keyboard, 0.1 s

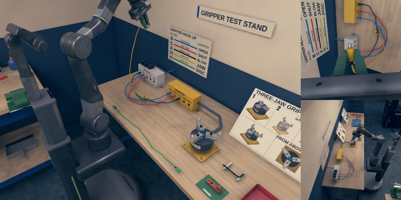R -27 345 1162, 31 90 30, -65 43 -63, 13. Base. Camera 1764, -1 59 81, 100 2 0

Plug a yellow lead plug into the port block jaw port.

> d3 r7 w2 i1 e1 l1 x13
